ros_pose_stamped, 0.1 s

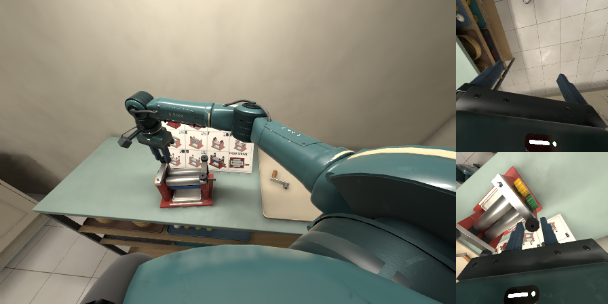R 562 -41 157, 0 1 -100, 79 61 0, 34. L 274 419 253, 0 0 -100, -50 87 0, 110. Base. Head -31 43. Camera 100 -43 560, 62 -38 -69, -52 -86 0
right_pose: {position: {x: 0.5618, y: -0.0405, z: 0.1570}, orientation: {x: -0.442, y: -0.897, z: -0.002, w: 0.002}}
right_gripper: {position: 0.0343}
left_pose: {position: {x: 0.2745, y: 0.4193, z: 0.2527}, orientation: {x: -0.259, y: 0.966, z: -0.001, w: 0.001}}
left_gripper: {position: 0.1100}
base: {forward: 0.0000, left: 0.0000, turn_left: 0.000}
head: {pan: -0.542, tilt: 0.755}

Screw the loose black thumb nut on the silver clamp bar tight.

right_pose: {position: {x: 0.5618, y: -0.0405, z: 0.1570}, orientation: {x: -0.233, y: -0.973, z: -0.002, w: 0.002}}
right_gripper: {position: 0.0003}
left_pose: {position: {x: 0.2744, y: 0.4193, z: 0.2529}, orientation: {x: -0.259, y: 0.966, z: -0.001, w: 0.001}}
base: {forward: 0.0001, left: 0.0000, turn_left: 0.000}
